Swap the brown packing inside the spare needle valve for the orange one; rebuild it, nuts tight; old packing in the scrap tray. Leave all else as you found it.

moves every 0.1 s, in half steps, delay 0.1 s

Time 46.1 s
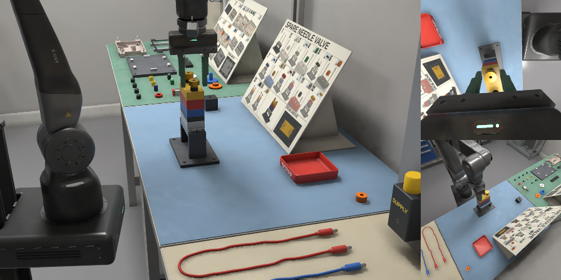C524 R489600552500600500400500494041e402521529

R502500499500560500500
R502500499500560500500
R500500500500562500500
R500500500500562500500
R500500500500562500500
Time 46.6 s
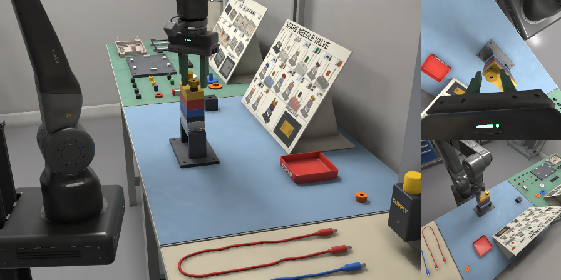C524 R490600552500600500413500549041e403521529

R500500500501562502500
R500498500501562502500
R500498500500560500500
R498500501500560500500
R497500499500562500500
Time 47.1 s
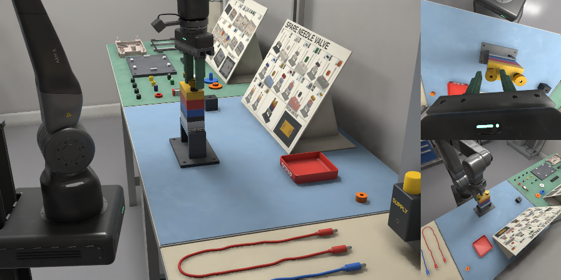C524 R490600552499600500455500589041e403521529

R499500498500562500500
R500500500500562500500
R500500500500554500500
R500500500500530500500
hold
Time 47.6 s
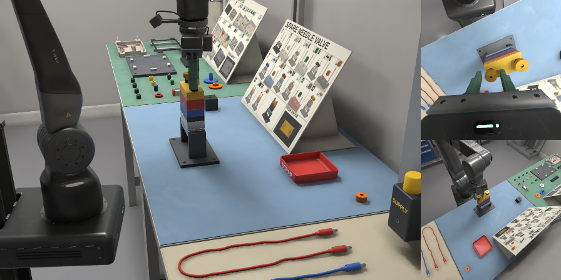C524 R489600553499600500509500600041e403521529

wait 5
R500500500500500500496
hold
hold
hold
R500500500500500500496
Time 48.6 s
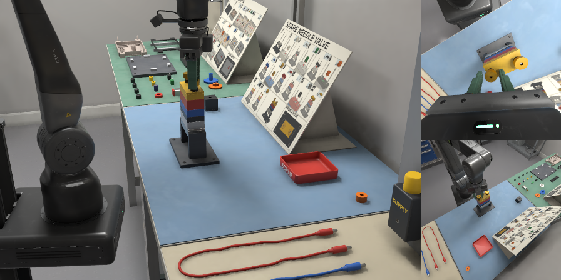C524 R489600553499600500513500599037e403521529

hold
R500500500500500500496
hold
R500498500500500500496
hold
